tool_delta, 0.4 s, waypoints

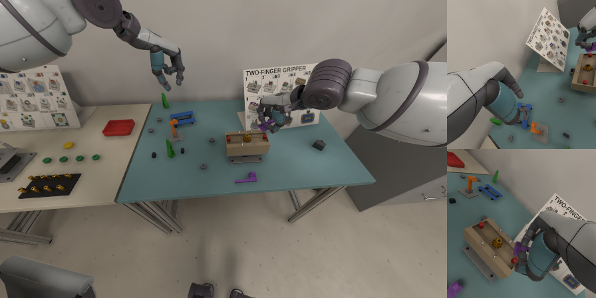R 165 391 435, -2 100 3, -40 -4 91, 3, tips 24 40 134, 27 72 136, 9 55 79. L -180 261 518, 0 100 0, -59 0 -80, 14, tips 21 -34 153, 23 -82 154, 8 -55 93. Base. Head 11 51. Camera 560, 0 77 63, 100 0 0

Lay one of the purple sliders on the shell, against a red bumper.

R582536502501498532497t501512494i502489494m500499500 L501500499500500500501t500500500i500501500m501501499 B500500500 E499499
